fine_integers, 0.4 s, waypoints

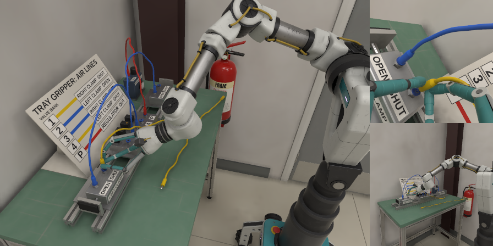R 728 238 122, 82 31 -47, 49 -82 31, 8, tips 0 -16 197, -3 4 196, -10 2 200. Camera 330 738 740, 21 -76 -62, -96 -27 1
72793,23757,12204,-25170,-9541,-16157,780,0,-1587,19748,-341,417,19626,-950,156,19973

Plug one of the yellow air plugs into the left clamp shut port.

72809,23624,10847,-25325,-9684,-16234,2585,0,588,18983,-2430,-1360,18279,2416,-1423,18221
